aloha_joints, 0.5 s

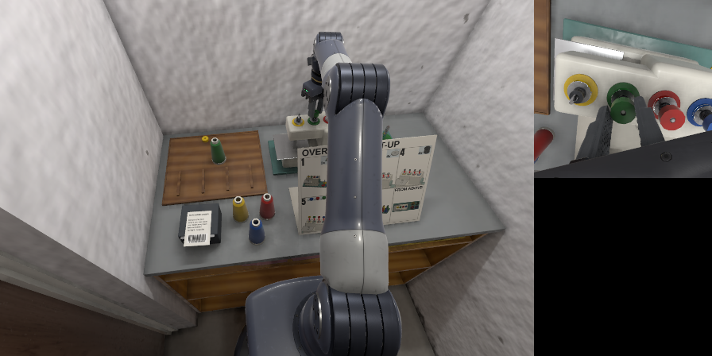R joints 10 65 35 0 80 143, 695 -110 228, 0 0 -100, 46 -89 0, 28. Torso joints 592. Base. Head -7 54. Camera 14 144 818, 58 -7 -81, -13 -99 0
[0.173, 1.133, 0.607, 0.003, 1.397, 2.488, 0.26, 0.592, 0.000, 0.000, 0.000, -0.127, 0.942]

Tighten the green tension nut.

[0.171, 1.140, 0.602, 0.002, 1.402, 1.438, 0.33, 0.591, 0.000, 0.000, 0.000, -0.126, 0.941]
